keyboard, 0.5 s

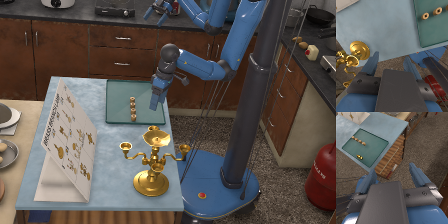R 15 862 2132, -50 67 -55, -74 0 67, 94. L 63 915 1392, -12 99 -8, 40 12 91, 71. Base. Camera 1126, 7 56 82, 99 -12 0

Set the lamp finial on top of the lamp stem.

L> d1 f32 w126 i4 q10 l2 x21
